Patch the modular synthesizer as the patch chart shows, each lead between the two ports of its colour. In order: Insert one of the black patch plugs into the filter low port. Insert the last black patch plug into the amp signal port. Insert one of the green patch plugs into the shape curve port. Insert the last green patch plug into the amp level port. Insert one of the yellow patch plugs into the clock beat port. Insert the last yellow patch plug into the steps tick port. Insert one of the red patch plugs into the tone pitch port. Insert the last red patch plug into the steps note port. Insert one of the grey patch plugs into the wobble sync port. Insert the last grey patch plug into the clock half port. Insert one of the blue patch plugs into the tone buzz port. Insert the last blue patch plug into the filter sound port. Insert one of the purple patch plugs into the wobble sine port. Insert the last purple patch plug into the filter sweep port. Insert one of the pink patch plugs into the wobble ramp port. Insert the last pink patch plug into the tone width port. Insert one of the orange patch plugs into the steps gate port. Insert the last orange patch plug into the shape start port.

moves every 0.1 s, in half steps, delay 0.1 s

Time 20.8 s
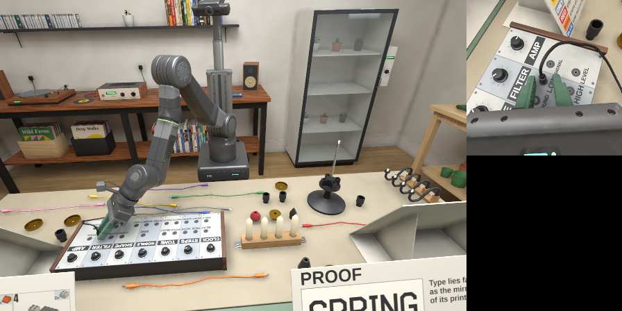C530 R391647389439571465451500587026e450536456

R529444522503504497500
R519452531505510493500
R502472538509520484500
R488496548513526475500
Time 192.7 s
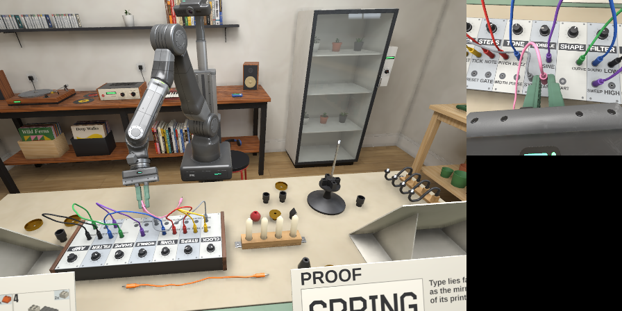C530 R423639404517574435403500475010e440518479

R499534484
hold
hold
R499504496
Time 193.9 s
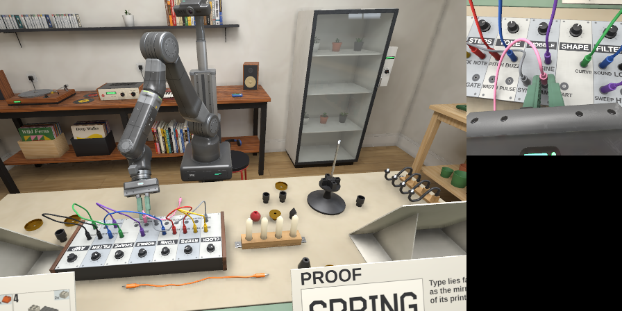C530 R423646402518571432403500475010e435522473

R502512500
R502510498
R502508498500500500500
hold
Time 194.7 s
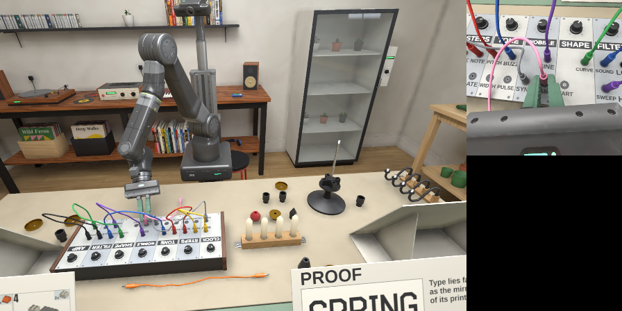C530 R423648402517570431403499475010e434523472

R502520498
R502524498
R503520495
R503520495
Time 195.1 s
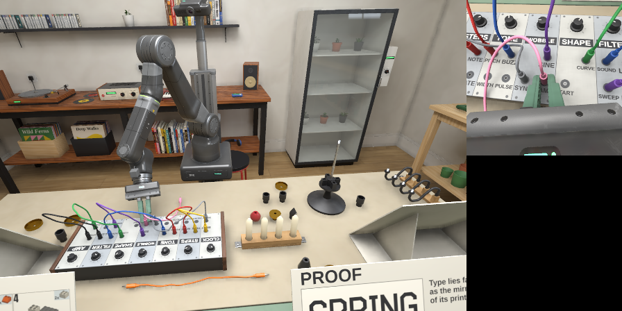C530 R423649402518569430403500475010e432524470

hold
hold
R503514497
R503508497
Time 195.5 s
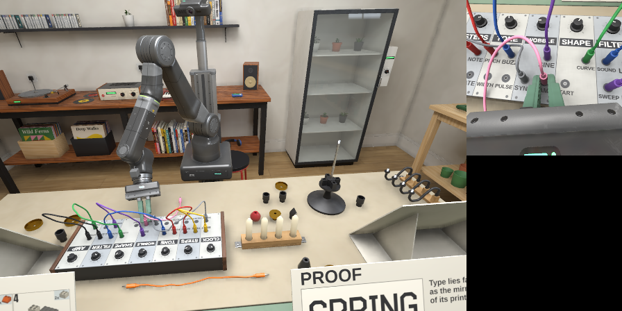C530 R423649402518569430403500475010e433524471

hold
hold
R503508497502500500516
hold
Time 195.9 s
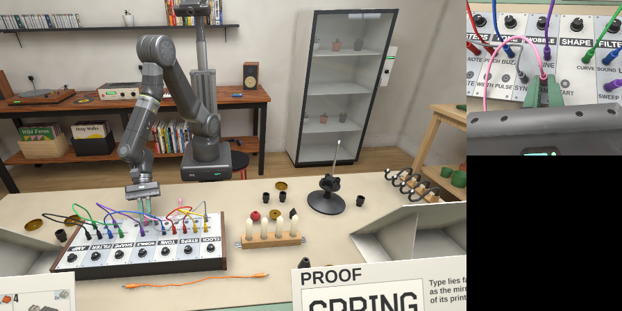C530 R423649402517570430403500475010e433524471

hold
hold
hold
R502502498
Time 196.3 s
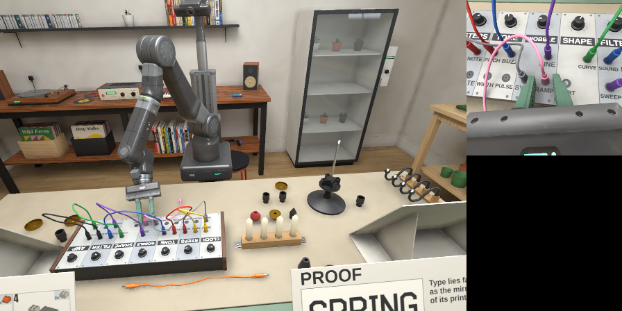C530 R423650402518570431403500475026e433524470

R500496500
R498482511
R497466523502500500500
R497452535509500502500
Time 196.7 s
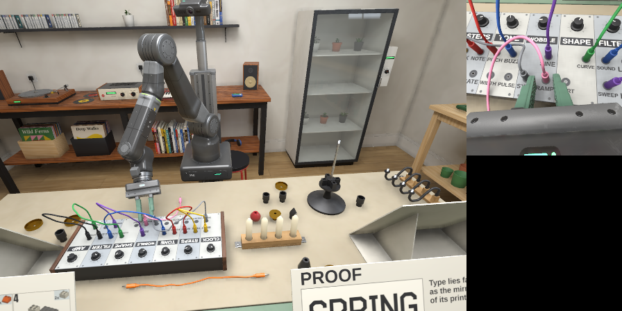C530 R423645405518570431403500475026e435521475

R498450541515500505500
R504470536526500507500
R510496527537500509500
R517512521545500511500
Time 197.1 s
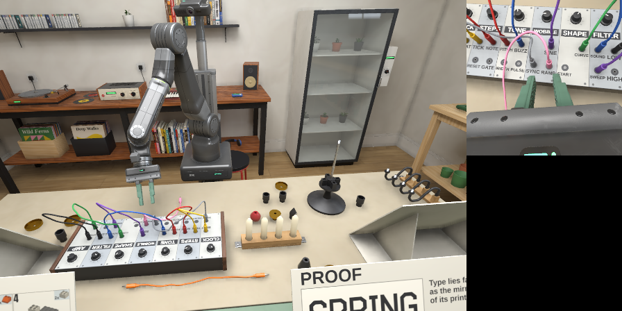C530 R423638414515582445403501475026e445514484

R526518525552500514500
R544518536557502517500
R560514542561504518500
R562500540561504516500
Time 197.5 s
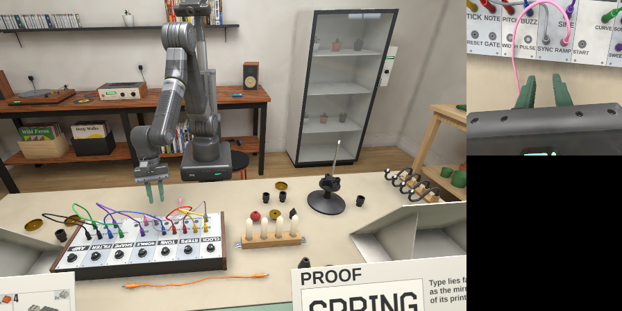C530 R433641422504599484403501476026e455515480

R554486534561506516500
R543486532563506515500
R537496529558506512500
R525512523544504507500
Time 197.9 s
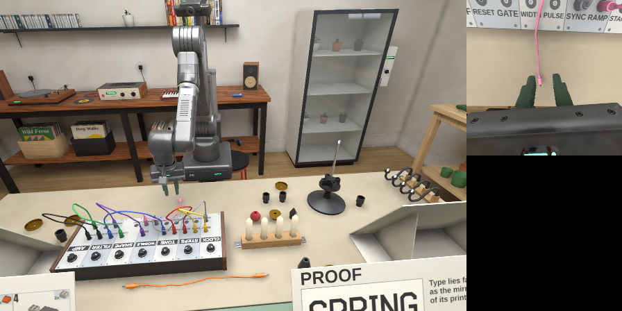C530 R443638430494596528402499481026e462520470

R514524516529502504500
R506520507
R502510500
R500504498500500500500
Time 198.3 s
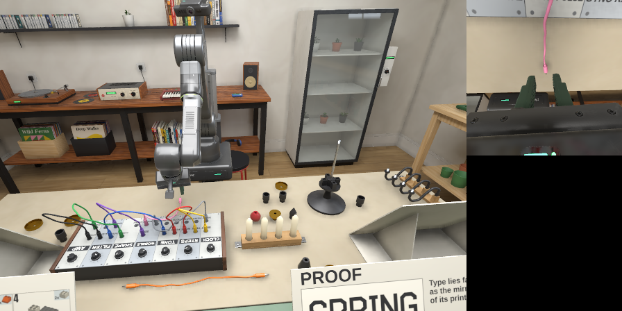C530 R444641433492591540402500481026e463524464

hold
R500506498502500500500
R499520513508500500500
R496538528515500503500
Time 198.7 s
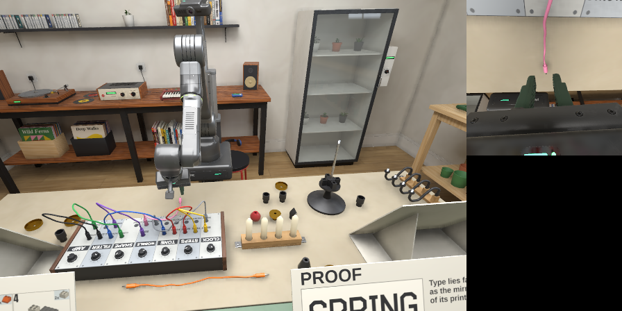C530 R444643434492590543402500481026e463525463

R492550539519498504500
R490554547524498505500
R488556548523498503500
R488554541519498504500
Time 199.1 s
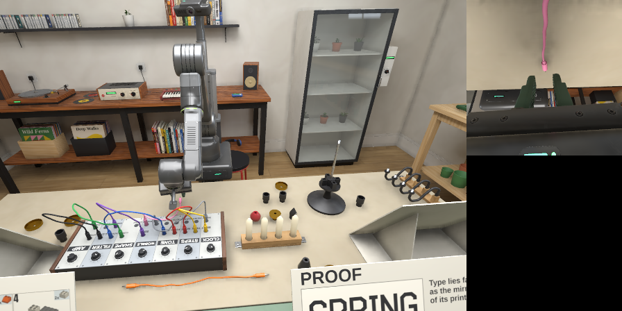C530 R442654444489582557402500480026e464533453

R492546530511500504500
R498540519504500501500
R498534511
R497528505
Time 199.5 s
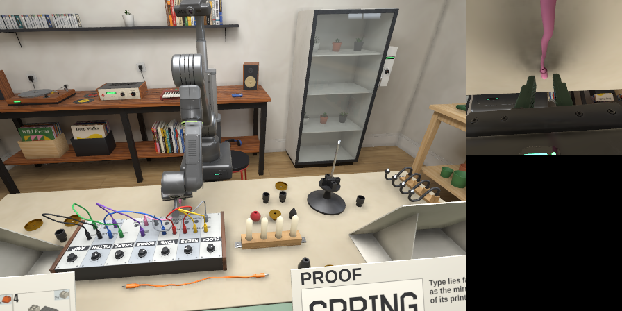C530 R441663450487578561402500480026e464538447

R498518502
hold
hold
hold
R502504498502500500474
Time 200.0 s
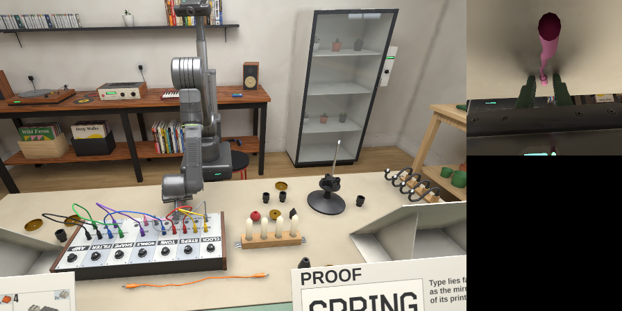C530 R440665450487578561402500480026e463539446

hold
hold
hold
hold
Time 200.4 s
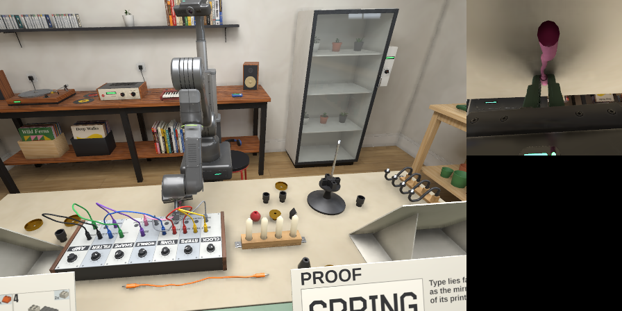C530 R440665450487578562402500480010e463540446

R499504496
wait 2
R502486491491498498500
R503472485479498496500
R506476478464496493500
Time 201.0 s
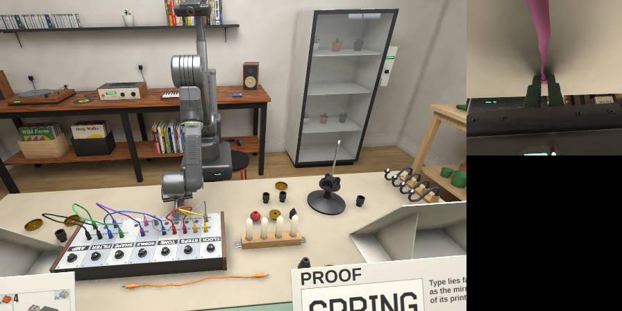C530 R441662449488583555402500479010e463535451

R506488468450492488500
R504496460442492486500
R503498456439492484500
R501490449441490482500
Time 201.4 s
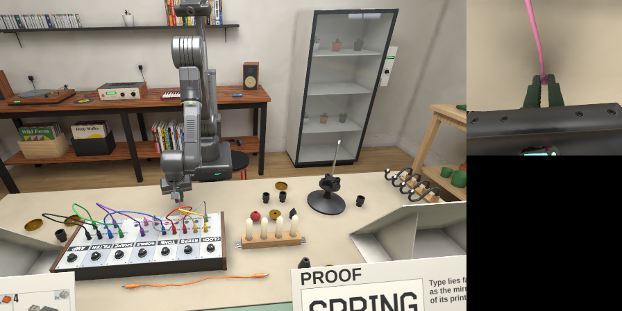C530 R442660442495599516404500473010e461523466

R501474438441490482500
R507450419441492482500
R516432403443496479500
R520428400444498479500
